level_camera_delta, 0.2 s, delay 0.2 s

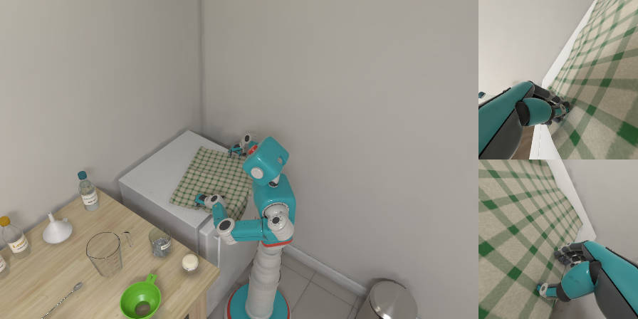R 45 1311 1518, -2 100 1, -96 -2 28, 41, tips 10 5 82, 14 56 83, 2 56 82, -8 57 80, -18 58 72. L -122 1311 1169, -29 93 23, 72 37 -58, 0, tips 9 -30 82, 14 -35 83, 2 -30 83, -9 -28 81, -18 -30 72. Camera 1322, 4 66 75, 100 -5 0

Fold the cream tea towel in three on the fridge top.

R493500498499502500498t501502501i500500500m500501501 L480499503500500500500t501491497i500505498m501503499r500497500l499498500
